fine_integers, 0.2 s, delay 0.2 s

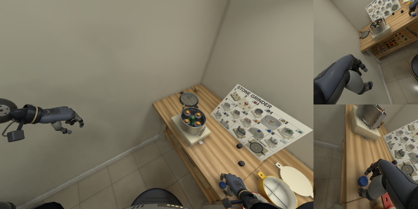R 220 -362 24, 0 1 -100, 100 -7 -1, 27, tips 15 18 124, 15 76 125, 6 44 75, -10 41 66, -22 39 59. L 389 360 332, 0 -1 -100, -64 76 -1, 19, tips 15 -23 124, 15 -71 125, 6 -43 74, -10 -41 66, -21 -39 60. Base. Head 0 49. Camera 128 0 788, 66 0 -75, 0 -100 0
22041,-36158,2421,-22886,-21413,-9,2679,1531,1785,12405,1524,7574,12519,631,4354,7481,-983,4071,6563,-2153,3935,5946,38938,36037,33184,10756,-29451,132,1861,1534,-2347,12435,1526,-7075,12542,623,-4342,7440,-976,-4062,6609,-2086,-3878,5974,0,0,0,12,8495

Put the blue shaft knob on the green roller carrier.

22010,-36144,1745,-22886,-21411,-7,2660,1546,1754,12405,1523,7590,12516,627,4380,7453,-983,4075,6488,-2134,3944,6011,38943,36030,33179,10756,-29451,129,1839,1530,-2316,12438,1509,-7034,12538,618,-4356,7418,-978,-4068,6614,-2066,-3871,5973,-1,-1,-1,-11,8484
